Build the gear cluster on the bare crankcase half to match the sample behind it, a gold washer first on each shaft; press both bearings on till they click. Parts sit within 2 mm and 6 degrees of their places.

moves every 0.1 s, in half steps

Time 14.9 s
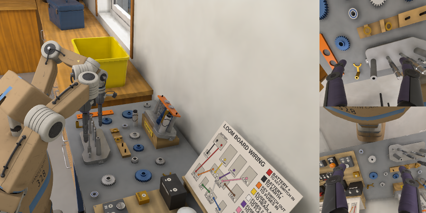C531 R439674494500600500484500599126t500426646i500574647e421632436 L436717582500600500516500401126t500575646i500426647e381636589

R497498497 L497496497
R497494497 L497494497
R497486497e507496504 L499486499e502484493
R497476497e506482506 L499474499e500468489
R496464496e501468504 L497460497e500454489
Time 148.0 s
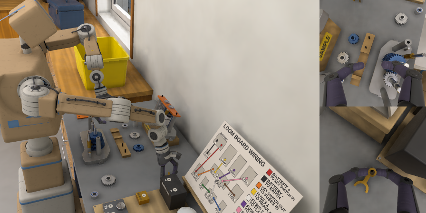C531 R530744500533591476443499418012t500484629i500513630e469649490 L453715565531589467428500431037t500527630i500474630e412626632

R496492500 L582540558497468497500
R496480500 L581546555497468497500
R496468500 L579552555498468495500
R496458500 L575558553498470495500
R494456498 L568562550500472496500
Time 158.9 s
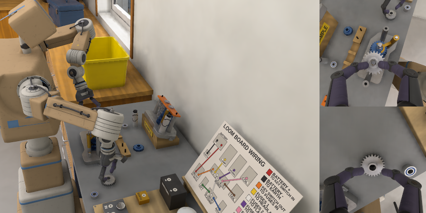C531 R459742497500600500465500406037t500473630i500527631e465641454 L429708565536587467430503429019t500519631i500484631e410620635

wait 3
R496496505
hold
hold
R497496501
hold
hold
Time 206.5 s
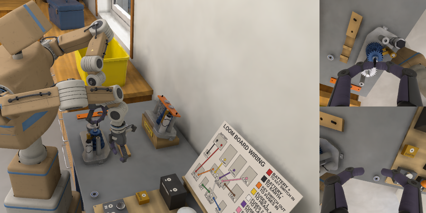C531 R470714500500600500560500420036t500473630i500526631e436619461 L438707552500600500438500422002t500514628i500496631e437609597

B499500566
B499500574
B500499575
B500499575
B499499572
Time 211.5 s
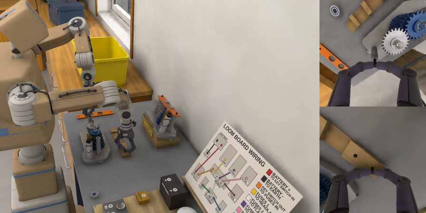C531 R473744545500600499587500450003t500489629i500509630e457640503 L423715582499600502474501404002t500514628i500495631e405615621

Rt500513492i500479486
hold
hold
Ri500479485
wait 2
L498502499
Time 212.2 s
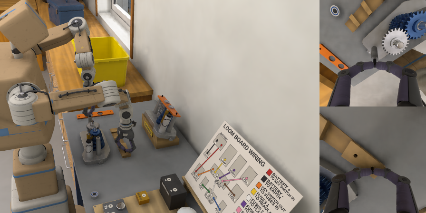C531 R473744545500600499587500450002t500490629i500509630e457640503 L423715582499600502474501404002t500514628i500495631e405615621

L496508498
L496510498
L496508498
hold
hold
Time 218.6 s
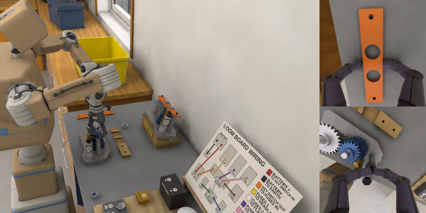C531 R441717536502600499579498439002t500489629i500508630e458619494 L419749632512599505537500407043t500530630i500470631e380644657

R499506497 Li500505500
R499502497 Li500505500
Lt500493498i500508498
Lt500487495i500516493
Lt500483493i500523489
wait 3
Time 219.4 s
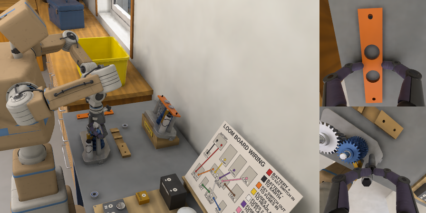C531 R441717536502600499579498439002t500489629i500508630e458620494 L419749632513599505537500407038t500527630i500473629e380645657

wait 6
L497496497
L497484497
L499470497
L501458498
L499456497
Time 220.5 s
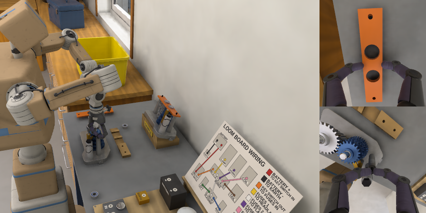C531 R441717536502600499579498439002t500489629i500508630e458620494 L419745632513599505537500407038t500527630i500473630e379642658

L499470497
L499486497
hold
hold
R499496497t500507496i500488492 L499476491500504500500
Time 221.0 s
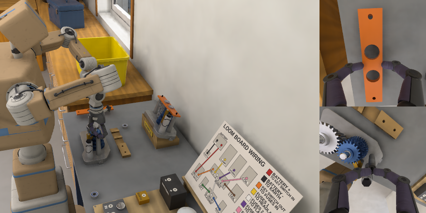C531 R441717536502600499579498439002t500489629i500508630e458620494 L419742632513599505537500407038t500527630i500473630e378640658

Rt500501500i500499500 L501454481500510500500
R497494497t500498500i500502500 L504436463500520500500
R498492495t500496500i500504500 L507432445502532501500
R499480491t500490500i500511499 L511434435502538501500
R500472478502498501500t500479500i500521499 L510444433500540500500
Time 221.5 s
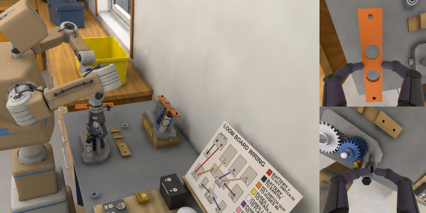C531 R441716536502600499579498439012t500484630i500513631e458619493 L421728622514599503517500401037t500527630i500473630e382631655

R504480448502490501500t500485500i500517500 L510452433499538502500
R507496414500484500500t500492500i500510500 L508456432499538502500e533464468
R510514392500482500500 L511458431499538502500
R508524385499480502500t500501500e522512405 L511460431500540500500
R508532386499480502500e516520403 L510464433500540500500
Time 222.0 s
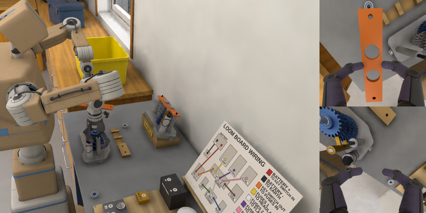C531 R443716515501600501587499450042t500470630i500529630e463618474 L424717606513599498483500401037t500527630i500473630e390623647

R508538386499480502500e509530398 L508468434500540500500
R507544388500480500500 L509470435499538502500
R507546393500480500500e496556384 L509470435499538502500
R506552395498482499500e485568384 L509474435499538502500
R507558399498484499500e471574380 L508476434498540499500
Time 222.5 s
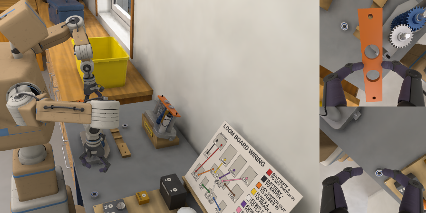C531 R446728487500600501594500466042t500471630i500529630e463630445 L426710589511599494450500413037t500527630i500473630e398618636

R505562418500486500500 L509478437498538499500
R505560441500488500500 L508478438500538500500
R501548466 L508480438500538500500
R499532487 L508484438500538500500
R498516499 L508488438498540499500
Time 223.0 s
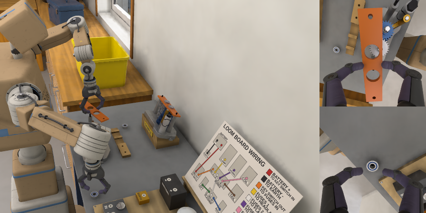C531 R447741473499600501596501474042t500471630i500529630e457641430 L429706574508599491426500433037t500527630i500473630e404615624

L508492438498538499500
R497496501 L508502438500538500500t500484492i500522491
L507512445500534500500
L504522465500522500500
L499522487498510499500
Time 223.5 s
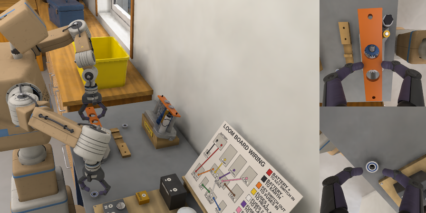C531 R447743473500600501596500473042t500471630i500529630e457642430 L432708558504599489408499461037t500526630i500473630e408616611

L496514498
Li500524488
hold
hold
hold
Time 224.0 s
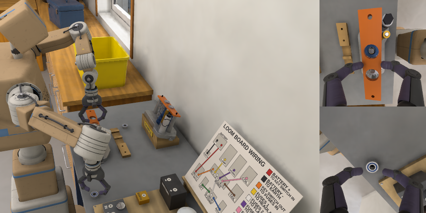C531 R447743473500600501596500473042t500471630i500529630e457642430 L432710557504599488407499462037t500526630i500472631e409618611

hold
R497496503 L497496503
R496496505 L498498506
L498498506
hold
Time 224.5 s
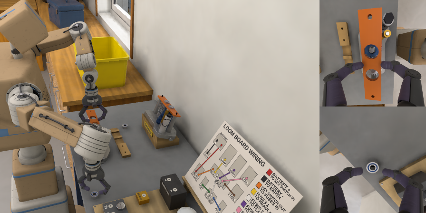C531 R447743474500600501596500473042t500471630i500529630e457642430 L432711558504599488407499462037t500526630i500472631e409618611

hold
L496496500
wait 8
Lt500486493i500524486
hold
hold
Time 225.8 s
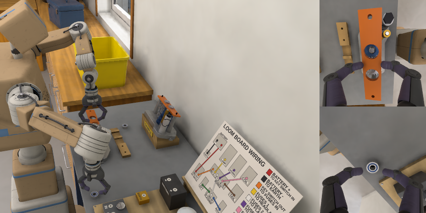C531 R447743474500600501596500473042t500471630i500529630e457642430 L432710558504599488407499462037t500526630i500472631e409618611

R497508501498498499500t500506500i500495500 L495500502506498492500
R497518501496498498500 L495502502509498484500
R497518501i500495500 L493504501509498484500
R497512501t500502500i500495500 L496504500507498488500
Rt500502500i500495500 L496504500
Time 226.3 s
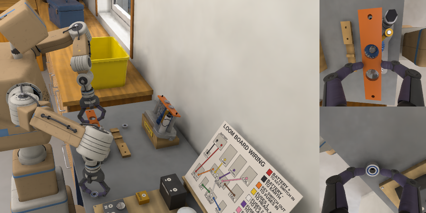C531 R447746474500600499597500474031t500476630i500524630e458644432 L432712558513599493408509461037t500526630i500472631e409617608

Rt500497500i500495500 L496506500
Rt500498500i500499500 L495506502
Rt500502499i500496498 L497504501
Ri500496498 L497502501
Rt500505499i500495498 L497502501
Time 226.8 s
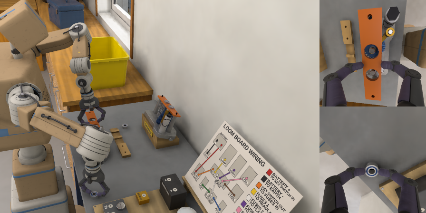C531 R447747474500600499597500474027t500476630i500520630e458644432 L432714558515599495409511461037t500526630i500472631e410618607

hold
hold
Ri500495499
R497496501
R497484501
R497470501
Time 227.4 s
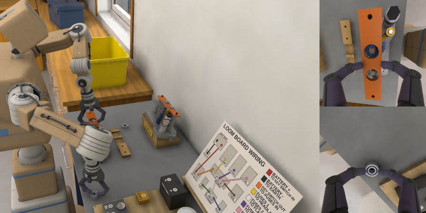C531 R447746474500600499597500474025t500477630i500519630e458644432 L432714558515599495409511461037t500526630i500472631e410618607

R497460503t500505498i500494497
R497460501i500493497
R497472501t500506498i500492497
R497486501t500506497i500491496
Rt500507497i500490496
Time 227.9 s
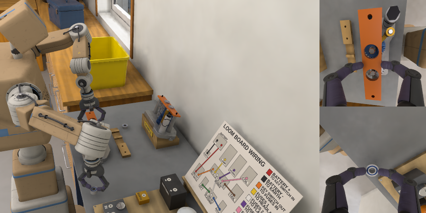C531 R447739474500600500597500474025t500478630i500519631e458640431 L432714558515599495409511461037t500526630i500472631e410618607

Ri500489495
Rt500508496i500488494 L496498500
L496504500
Rt500509495i500486493 L496512500
L497514501499500497500
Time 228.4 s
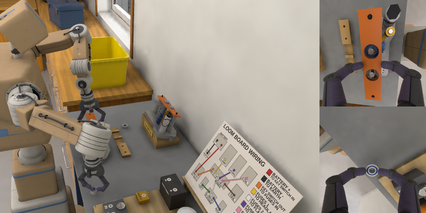C531 R447739474500600499597500474025t500478630i500519631e458640431 L431716558515599495409511461037t500526630i500472631e410620607

Rt500510495i500484492 L497512501t500486494
hold
Rt500511494i500483491
hold
Rt500512493i500482490
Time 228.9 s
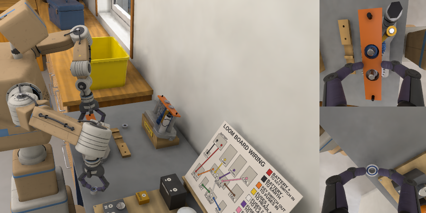C531 R447739474500600499597500474025t500478631i500519631e458640431 L432718558516599494409512461037t500526630i500472631e410621607

Rt500513493i500481489
hold
Rt500514492i500479488 L497498501500500500500
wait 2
Rt500515491i500477486
Lt500489495i500519490
Rt500516491i500476486 Lt500496499i500507498
L496494500t500501500i500499500
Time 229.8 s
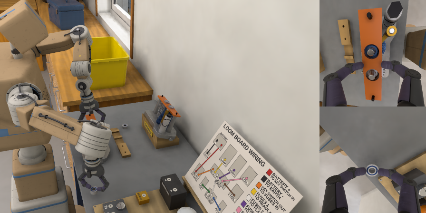C531 R447739474500600499597500474025t500478631i500519631e458640431 L432718558515599494409512461037t500526631i500472631e411621607

L496492500t500503500i500497500
L497490501t500506501i500494501
L498476504t500507501
R497494503 L503462508500496500500i500497501
R495484513 L512458522497486501500t500502500
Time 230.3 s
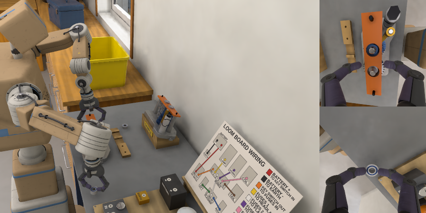C531 R447739474500600499597500474025t500478631i500519631e458640431 L432713558516599495409512460049t500533632i500467632e409618608

R492470529 L522464535496474500500
R491456555 L531478545494468500500
R487448575500500500500 L530494547495468502500
R483444588502500501500 L532506548496466500500
R483446590 L531512545494466500500
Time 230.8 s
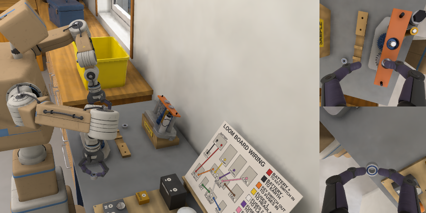C531 R445728488501600500597500474025t500478631i500519631e464633447 L440710569516599494422509438050t500533631i500467632e407617616

R481448594 L532514543494466498500
R483450595 L531518545494468498500
R483450595503500499500 L531520545494468498500
R483452595e491462585 L530524543494468498500
R481454598e483460588 L531526545495466496500
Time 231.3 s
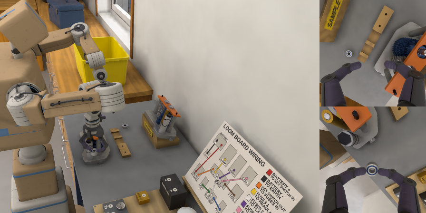C531 R442717510501600501597499474025t500478631i500519631e465623471 L448714579518598494442506419050t500533631i500467632e406623623

R481456600 L531528545495466496500
R481458598502500501500 L531530545495468496500
R483460599 L532532543497468497500
R483466599503500499500 L534536544497468497500
R481474598e459478578 L534540544495466496500
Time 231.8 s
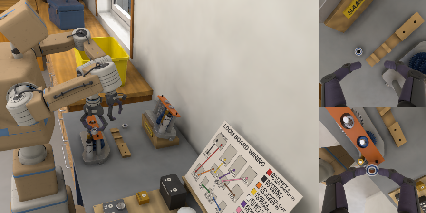C531 R437706538501600501597500474025t500478631i500519631e458616493 L458724592522597496471503404050t500533631i500467632e406631627

R483490584503500499500e459482570 L531544545496466494500
R487506564e468494552 L530548543496468494500
R492518536 L528556537498472495500
R497520512 L523558529498478495500
L513546516499486497500
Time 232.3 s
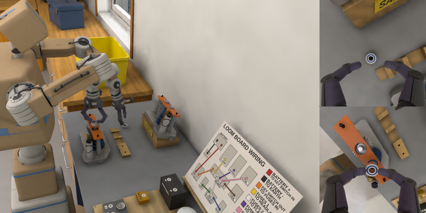C531 R435708552501600502597499474025t500478631i500519631e451615505 L466738603526597499497500400050t500533631i500467632e407642627

R500502496 L504532506
L499512497501498498500
L497502497
hold
hold
hold
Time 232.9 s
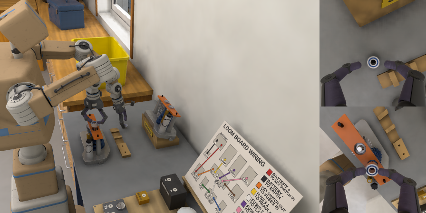C531 R435709552501600502597500474025t500478631i500519631e451615505 L467742604527596500500500400050t500533631i500467632e407646626

hold
R500498496 L498496495
hold
hold
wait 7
R497504497504500500500 L499508497t500495499i500505499
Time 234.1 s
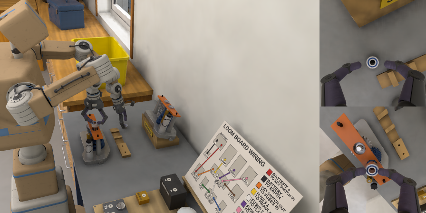C531 R435709552501600503597500474025t500478631i500519631e451615505 L467742603527596500500500400050t500533631i500467632e407646625

R497510497506502500500 L501518498
R498514495 L498520499t500496499
R497514497502500501500 L498514499t500495499i500506499
R496514498 Lt500493499i500506499
R498514499 L496500498t500494500i500506499
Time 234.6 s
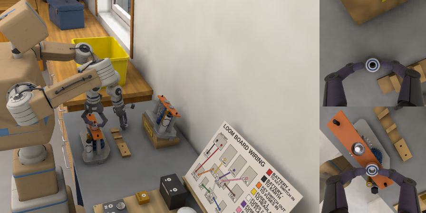C531 R435713552501600505596501473025t500478631i500519631e453618504 L467746603527596500500500400032t500524630i500475631e407649624

R499514497 L496498498t500497500i500505500
R497510497 Li500505500
R497506497 Lt500501499i500503498
R498504499 Lt500495497i500511494
R499504497 Lt500490494i500519489
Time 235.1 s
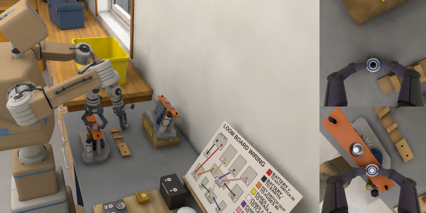C531 R435715552501600505596501473025t500478631i500519631e453620504 L467747603527596500500500400026t500523629i500480629e407649624

Lt500488494i500519490
Lt500486494i500520490
Lt500487494i500519491
Lt500489496i500516493
Lt500488494i500519491
Lt500487493i500521489
Lt500486493i500522488
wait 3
L498496499
L498484499
L499470497t500487493i500520489
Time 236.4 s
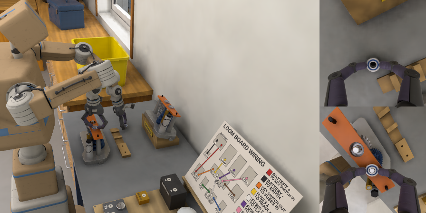C531 R435715552501600505596501473025t500478631i500519631e453620504 L467746603527596500500500400025t500522630i500480630e407648624

L498460499t500491495i500514493
L498458499t500494497i500510496
L498470499
hold
hold
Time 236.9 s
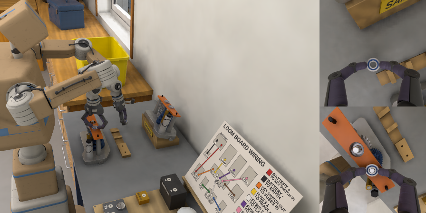C531 R435715552501600505596501473025t500478631i500519631e453620504 L467739603527596500500500400025t500522630i500480631e407643626

hold
R496500498
R496498498t500517490
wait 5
Rt500509495i500487494
R498496499t500499500i500499500
R498494499t500498500i500502500
R499492497t500495500i500504500
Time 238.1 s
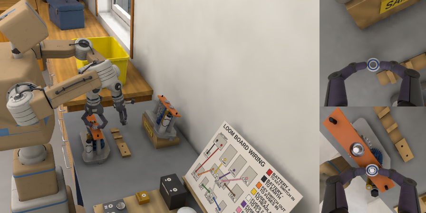C531 R435715552501600505596501474026t500477631i500520631e453620504 L467739603527596500500500400025t500522630i500480631e407643626

R500480494t500491500i500511500
R505466487t500494500i500509500 L497494497
R524456467i500506499 L487486488500502500500
R545456443t500500499 L477474478
R559462425 L462458461500504500500
